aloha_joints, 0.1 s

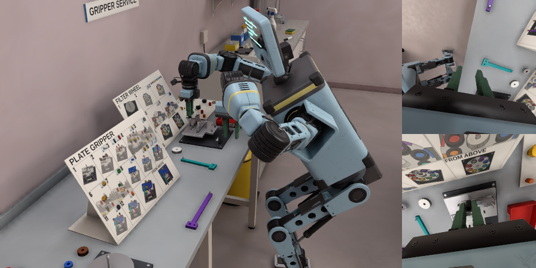R joints 141 19 -90 84 104 -96 80, 550 -62 111, 0 1 -100, -24 -97 -1, 14. L joints 157 64 -85 130 -57 106 -33, 350 270 172, -1 1 -100, 97 -24 -1, 32. Torso joints 275. Base. Camera 321 1596 828, 10 -89 -44, -99 -10 -1
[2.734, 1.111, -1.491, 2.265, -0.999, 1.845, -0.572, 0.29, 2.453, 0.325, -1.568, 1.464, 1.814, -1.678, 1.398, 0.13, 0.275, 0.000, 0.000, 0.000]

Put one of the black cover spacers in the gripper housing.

[2.733, 1.110, -1.491, 2.264, -0.999, 1.845, -0.572, 0.29, 2.448, 0.324, -1.570, 1.463, 1.809, -1.673, 1.396, 0.00, 0.275, 0.000, 0.000, 0.000]
